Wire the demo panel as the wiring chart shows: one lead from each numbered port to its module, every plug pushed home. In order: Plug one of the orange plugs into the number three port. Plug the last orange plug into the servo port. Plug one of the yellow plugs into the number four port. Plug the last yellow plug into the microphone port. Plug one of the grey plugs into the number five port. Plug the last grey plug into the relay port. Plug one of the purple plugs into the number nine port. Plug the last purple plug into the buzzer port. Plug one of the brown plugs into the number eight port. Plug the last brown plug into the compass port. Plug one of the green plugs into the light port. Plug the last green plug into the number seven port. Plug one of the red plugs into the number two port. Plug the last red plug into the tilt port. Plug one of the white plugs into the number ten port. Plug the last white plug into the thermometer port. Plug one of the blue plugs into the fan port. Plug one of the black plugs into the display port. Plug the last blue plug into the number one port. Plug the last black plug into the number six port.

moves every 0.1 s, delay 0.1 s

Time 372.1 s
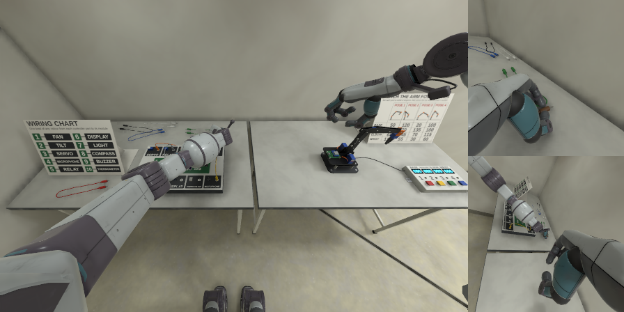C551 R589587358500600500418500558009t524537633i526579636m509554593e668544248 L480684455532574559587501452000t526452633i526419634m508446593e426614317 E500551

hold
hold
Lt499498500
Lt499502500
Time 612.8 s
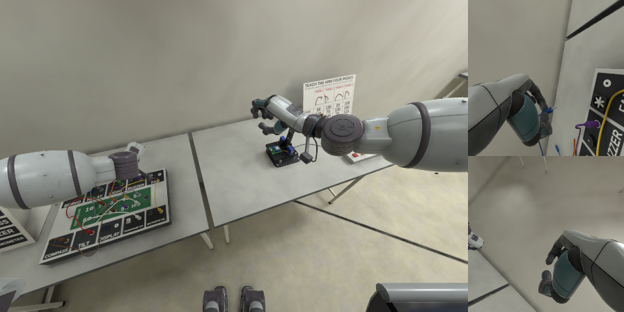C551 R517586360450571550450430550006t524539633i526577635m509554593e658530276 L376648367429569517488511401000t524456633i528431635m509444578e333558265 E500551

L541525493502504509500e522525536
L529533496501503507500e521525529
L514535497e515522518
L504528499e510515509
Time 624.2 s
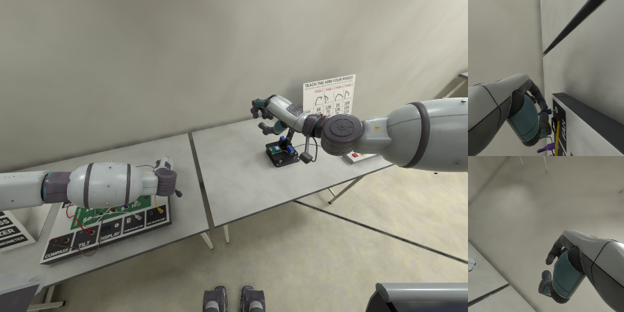C551 R517586360450571550450429550006t524539633i526577635m509554593e658530276 L398667364421559518480503402000t522456633i528431635m509444578e347574285 E500551

hold
hold
hold
hold
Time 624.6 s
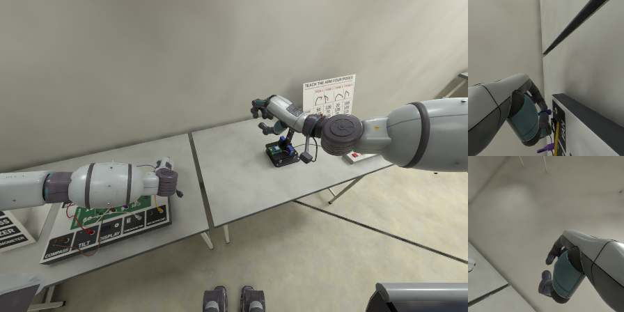C551 R517586360450571550450429550006t524539633i526577635m509554593e658530276 L399667364421558518480503402000t522456633i527431635m509444578e348575285 E500551

L501505499
L501507499t505485493i503514492m500500501
L501508499t506483492i504517490
L500508499t506482491i504518489
L500510499
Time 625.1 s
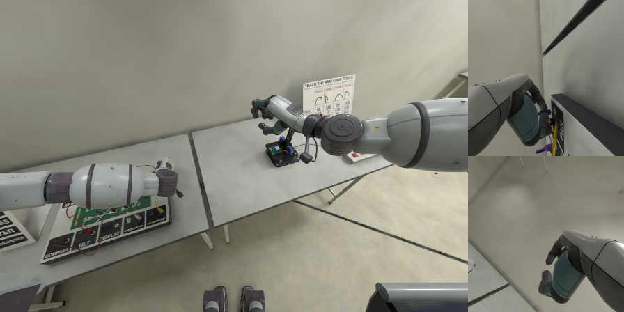C551 R517586360450571550450429550006t524539633i526577635m509554593e658530276 L399668364421558518480504402000t522456633i527431635m509444579e348575286 E500551

L500511499m500500499
L500512499t505482491
L500513499
L500513499
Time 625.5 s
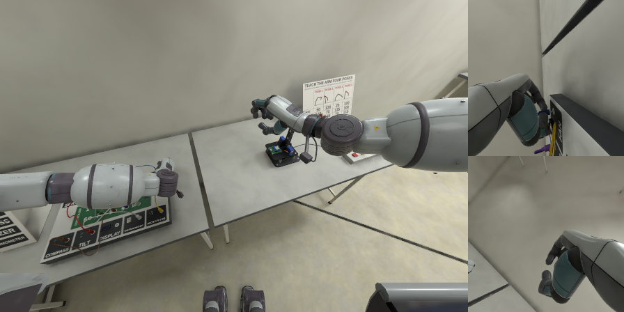C551 R517586360450571550450429550006t524539633i526577635m509554593e657530277 L398669365421559519480504402000t520455632i527431635m509444579e348576286 E500551

L499512499
hold
hold
L500506499e502499503
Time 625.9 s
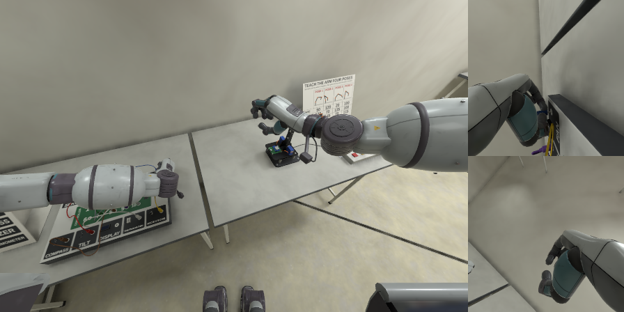C551 R517586360450571550450429550006t524539633i526577635m509554593e657530277 L398671365421559519480504402000t518455632i527431635m509444578e348576286 E500551

L500503499
L500503499
hold
hold
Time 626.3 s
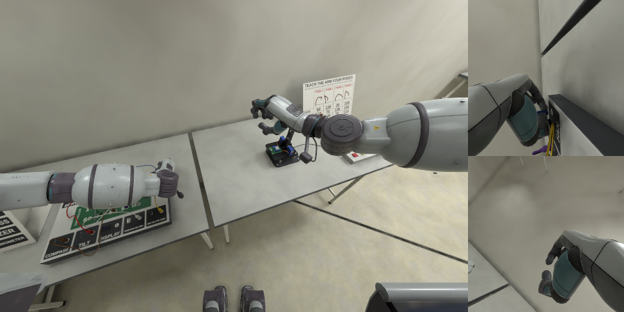C551 R517586360450571550450429550006t524539633i526577635m509554593e657530276 L399670364421559519480503402000t519455632i527431635m509444578e348576286 E500551

L500502499t506487494i503513493
L500501500t502495498i501505498
L500501500t499500500i499500500
L500501499500500500500t499501500i497499500
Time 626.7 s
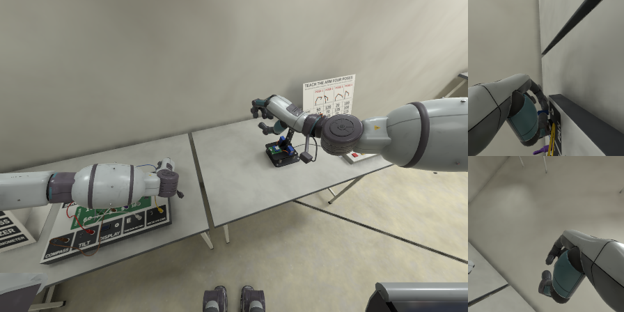C551 R517586360450571550450429550006t524539633i526577635m509554593e658530276 L399670365421559519480503402000t519455632i529431636m509444578e348575286 E500551

L499498499t500501500
L499495498501500500500t500501499i499499499
L499492498502500500500t500503499i499497499
L499492498502500499500t502505501i499493500m500501506
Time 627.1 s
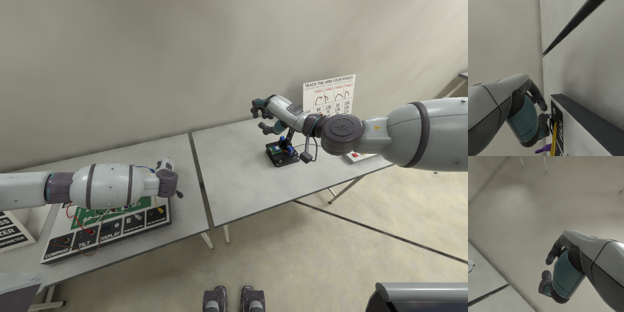C551 R517586360450571550450429550006t524539633i526577635m509554593e658530276 L399668364421558519480505402000t519457632i527430635m509444578e348575285 E500551

L499492499t504503501m500502509
L499492499501500500500t504501501m500501511
Lt503500501
L500499499m500499505
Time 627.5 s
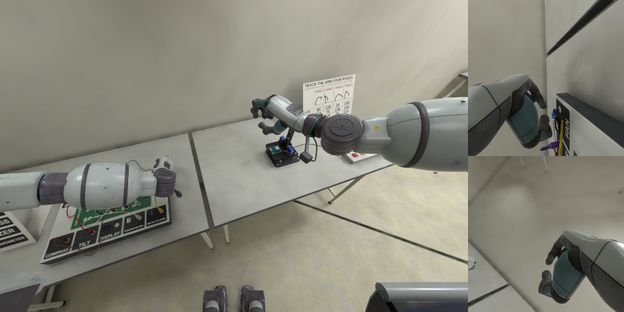C551 R517586360450571550450429550006t524539633i526577635m509554593e658530276 L398665364422559520480507402005t522460633i526423636m509446589e346574284 E500551

Lt501500500
Lt501500500
hold
Lm500500501
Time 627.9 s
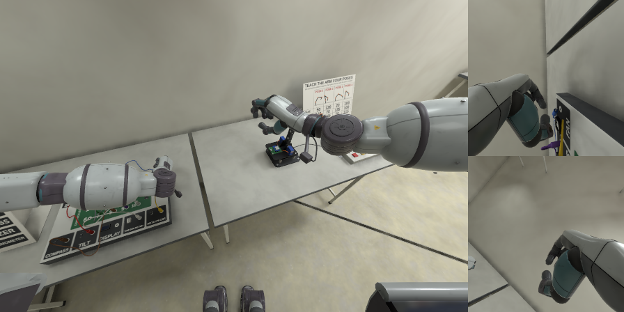C551 R517586360450571550450429550006t524539633i526577635m509554593e658530276 L398665364422559520480507402006t524460633i526423636m509445592e346574284 E500551

hold
hold
L500501500
hold
L500501500
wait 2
Lt500497500i500504500
Lt500495500i500505500
Li501505500
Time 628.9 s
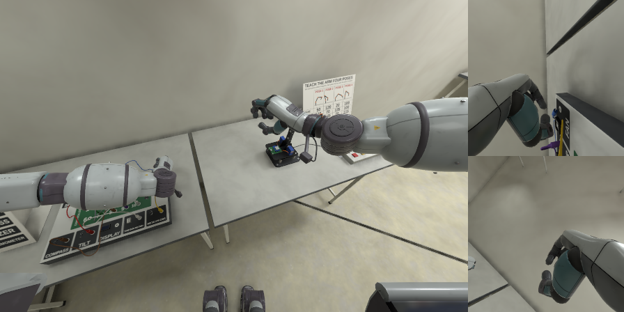C551 R517586360450571550450429550006t524539633i526577635m509554593e658530276 L398665364422559520480507402003t524459633i526425636m509446593e346574284 E500551

Lt500496500i501505500
Lt500497500i501505500
Lt500497500i500505500
Lt500496500i500504500
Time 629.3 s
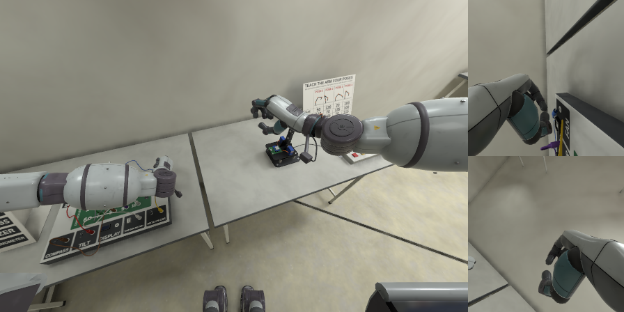C551 R517586360450571550450429550006t524539633i526577635m509554593e658530276 L398665364422559520480507402000t524454633i528431636m509446593e346574284 E500551

Lt500496500
Lt500496500
Lt501496498i501505498m500500499
L500501500t501499498i501504498m500501496
Lt500499498
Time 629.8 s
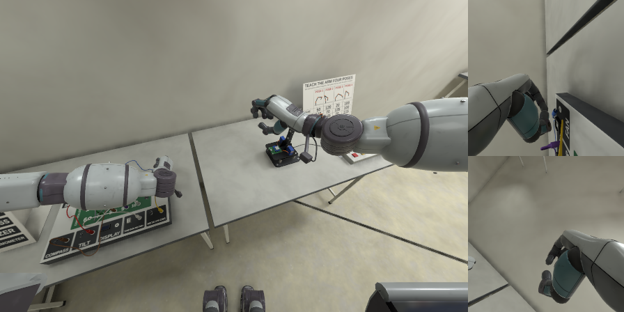C551 R517586360450571550450429550006t524539633i526577635m509554593e658530276 L398665364422559520480507402000t524450634i528434636m509446593e346574284 E500551

L500503500t500498499i500502499m500500496
L500504500i500502499m500500497
L500506500m500500497
L500506500m500500498
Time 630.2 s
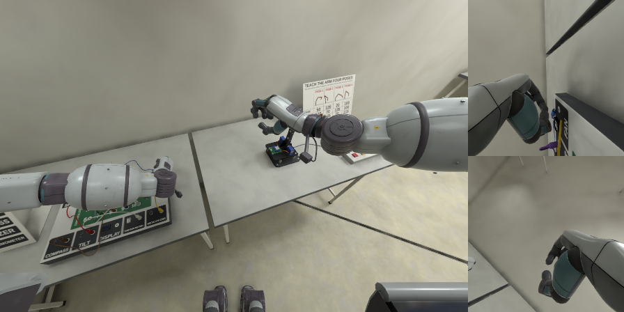C551 R517586360450571550450429550006t524539633i526577635m509554593e658530276 L398666364422559520480507402000t524451633i528435636m509446588e347574284 E500551

L500506500t500498499
L500506499i500501499
L500505499t500499499
L500504500e501499503
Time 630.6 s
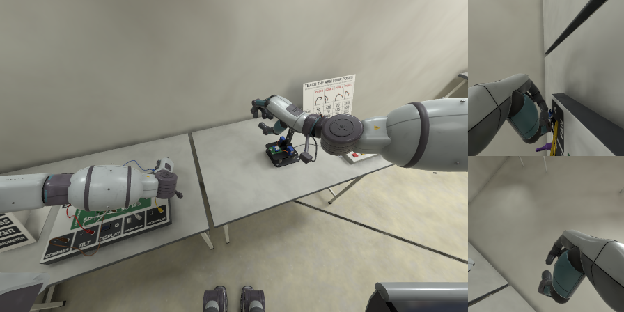C551 R517586360450571550450429550006t524539633i526577635m509554593e658530276 L398668364421558520480507402000t524451633i528435636m509446586e347576284 E500551

L500502501
L500502501
L500502500
hold
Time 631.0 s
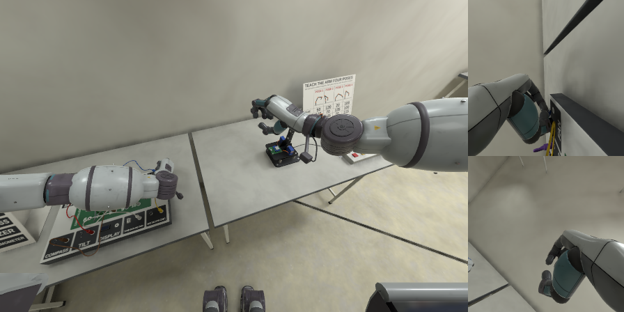C551 R517586360450571550450429550006t524539633i526577635m509554593e658530276 L398669364421558520480507402000t524452633i528435635m509446586e348575285 E500551

hold
L500497500
L500495500
hold
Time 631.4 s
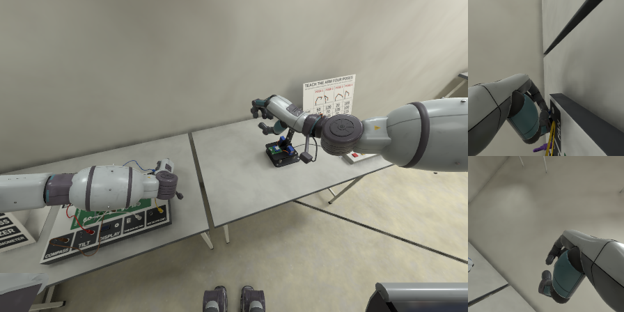C551 R517586360450571550450429550006t524539633i526577635m509554593e658530276 L398669364422558520480507402000t524452633i528435635m509446586e348575285 E500551

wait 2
Lt500499499i500500499
Lt500503500i499495500m500500503
Lt500508500i499490500m500500506
Lt500509500i498489500m499500506
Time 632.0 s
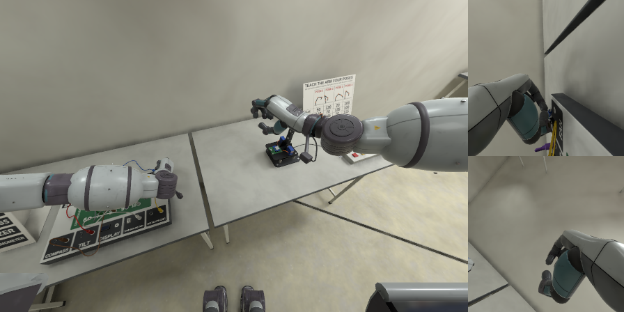C551 R517586360450571550450429550006t524539633i526577635m509554593e658530276 L398668364422559520480507402000t524453633i527432635m509446588e347575285 E500551

Lt500506500i499493500m500500503
Lm500500502
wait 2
L503497499
L510491497
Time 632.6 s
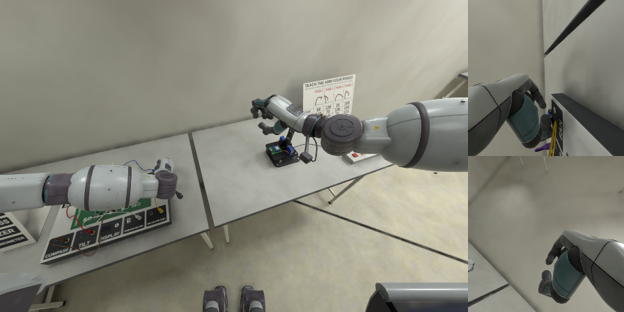C551 R517586360450571550450429550006t524539633i526577635m509554593e658530276 L398668364422559520480507402006t524461633i526423635m509446593e347575285 E500551

L515481496
L516471496
L512465497500501498500e495485499
L507464499499504495500e487478490
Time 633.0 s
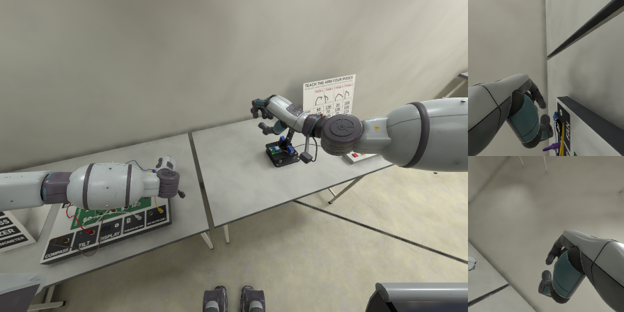C551 R517586360450571550450429550006t524539633i526577635m509554593e658530276 L403661362422559521479507402006t524461633i526423635m509446593e347574285 E500551

L501469500497507492500e481474480
L499479500496510489500
L498485500495512487500
L498488500494513487500
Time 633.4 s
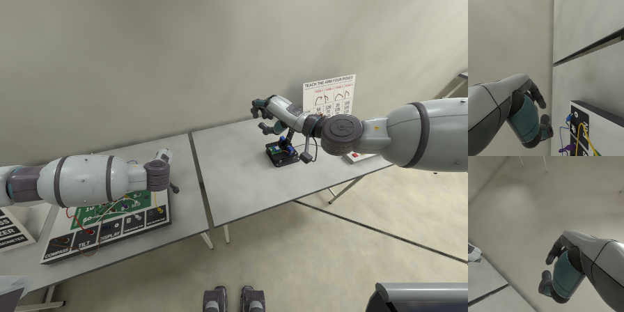C551 R517586360450571550450429550006t524539633i526577635m509554593e658530276 L405649362430567525471506404006t524461633i526423635m509446593e341564278 E500551

L499489500493513487500
L499490500493513486500
L499490501492512486500
L498490500491512486500
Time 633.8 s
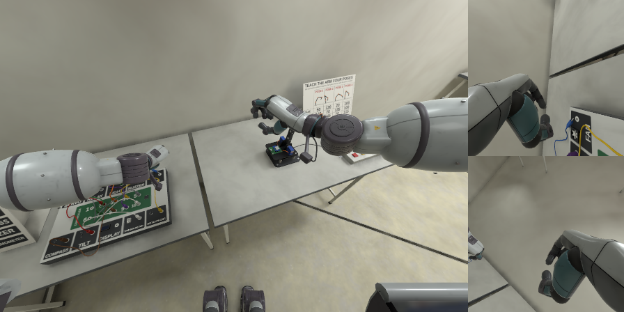C551 R517586360450571550450429550006t524539633i526577635m509554593e658530276 L406645362448580530455504411006t524461633i526423635m509446593e333556265 E500551

L499490501491513487500
L499491501491513487500
L499491501490512487500
L498490501489512488500
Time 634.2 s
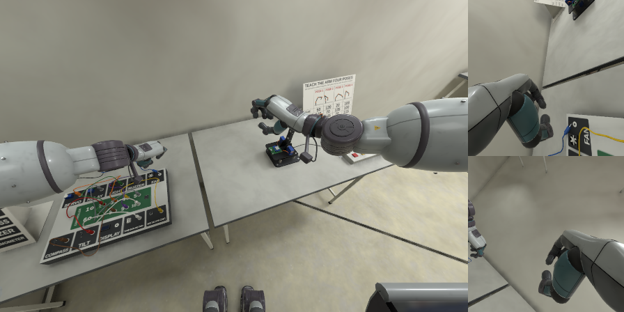C551 R517586360450571550450429550006t524539633i526577635m509554593e658530276 L407642362467591526441502420006t524461633i526423635m509446593e329550255 E500551

L499490501489512488500
L500490501489511489500
L499489501488511489500
L500488501487512490500
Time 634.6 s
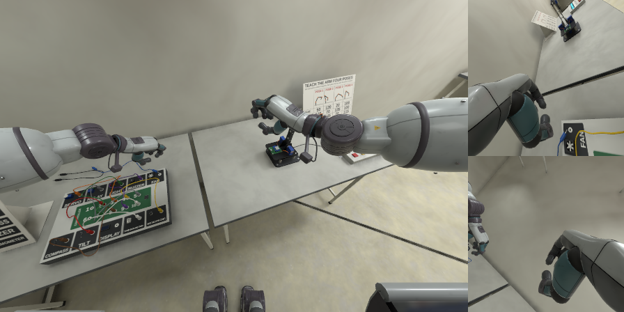C551 R517586360450571550450429550006t524539633i526577635m509554593e658530276 L407638361485598516428501430006t524461633i526423635m509446593e328546252 E500551

L501483500488510491500e502493509
L502476499491508493500e501492505
L502476498494505496500
L501487498497502498500
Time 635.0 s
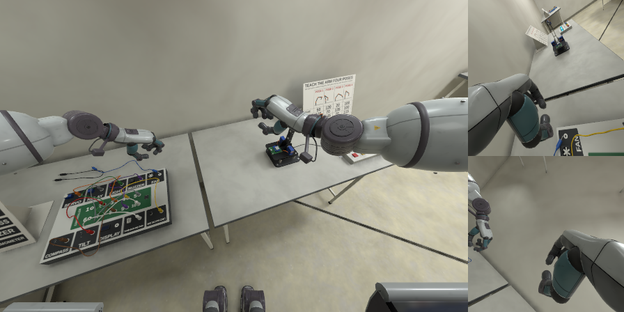C551 R517586360450571550450429550006t524539633i526577635m509554593e658530276 L408631360498600503419500441006t524461633i526423635m509446593e329544254 E500551

hold
hold
hold
hold
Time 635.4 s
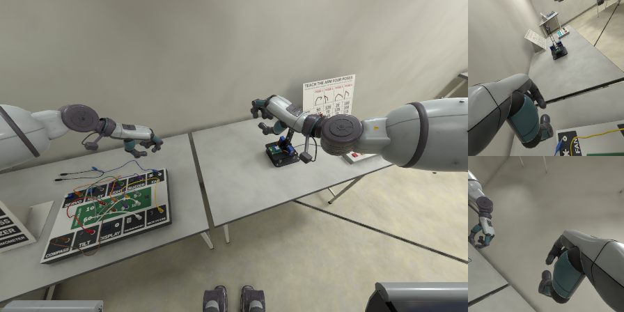C551 R517587360450571550450429550006t524539633i526577635m509554593e657530277 L409628360500600500418500443006t524461633i526423635m509446593e329543255 E500551

hold
hold
L500499500
hold
hold
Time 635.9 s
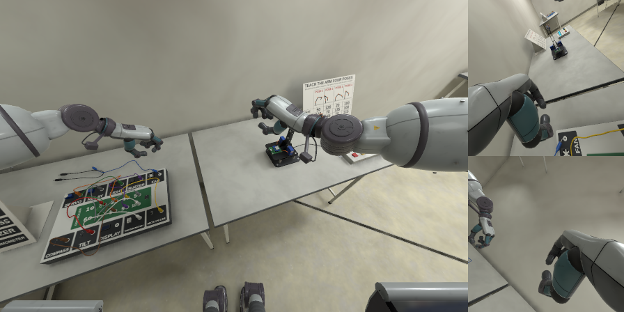C551 R517587360450571550450429550006t524539633i526577635m509554593e658530277 L409628360500600500418500443006t524461633i526423635m509446593e329543255 E500551

hold
B499501500
B498504500
B497508500
B496513500
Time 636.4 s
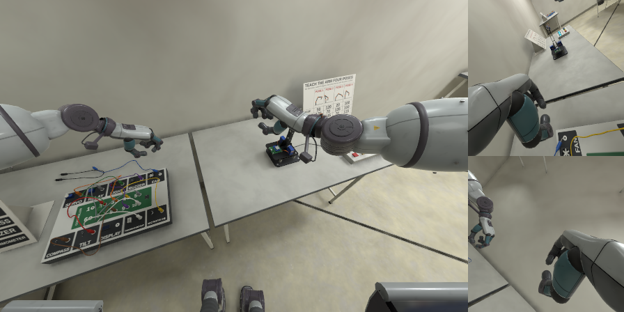C551 R517587360450571550450429550006t524539633i526577635m509554593e657530276 L408628360500600500418500443006t524461633i526423635m509446593e329543255 E500551

B495517500
L498501500 B494521500
B492525501
B491529501
